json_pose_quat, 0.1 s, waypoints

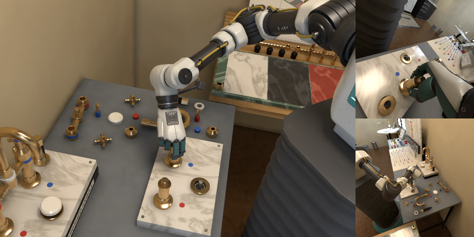R 289 -347 84, 0 0 -100, 23 97 0, 21, tips 15 28 124, 24 65 125, 6 64 126, -10 42 56, -21 41 51. Base. Camera 701 304 938, -39 -62 -69, -88 46 8
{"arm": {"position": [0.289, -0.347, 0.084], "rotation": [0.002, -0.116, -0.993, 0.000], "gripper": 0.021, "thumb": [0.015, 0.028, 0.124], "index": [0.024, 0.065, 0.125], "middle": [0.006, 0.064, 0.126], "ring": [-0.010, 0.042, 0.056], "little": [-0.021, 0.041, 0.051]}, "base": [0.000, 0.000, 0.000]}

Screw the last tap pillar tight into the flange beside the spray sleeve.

{"arm": {"position": [0.289, -0.347, 0.083], "rotation": [0.002, -0.241, -0.971, -0.001], "gripper": 0.007, "thumb": [0.018, 0.052, 0.115], "index": [0.022, 0.051, 0.121], "middle": [0.005, 0.049, 0.119], "ring": [-0.011, 0.043, 0.056]}, "base": [0.000, -0.001, 0.001]}
